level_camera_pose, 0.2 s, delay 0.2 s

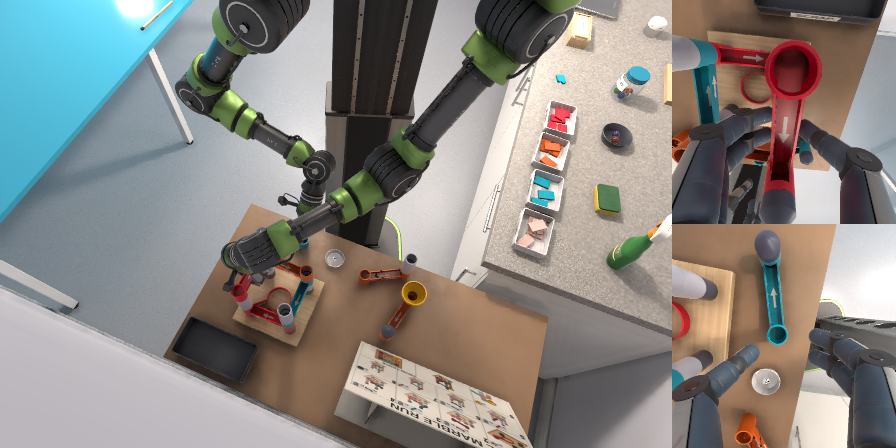R -71 1120 560, -20 98 8, 13 -6 99, 49, tips 0 -34 145, 12 33 147, -12 32 146. L -200 1059 377, 3 100 0, -93 3 38, 21, tips 0 21 145, 12 -17 145, -12 -17 145. Base. Camera 2065, 2 89 45, 100 -3 0
R482780390480598508513494599049t500500500i500500500m500500500 L450765344503600500407503538021t500500500i500500500m500500500 B500500500

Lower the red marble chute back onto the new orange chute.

L450765344503600500407503538008t500499499m500500499
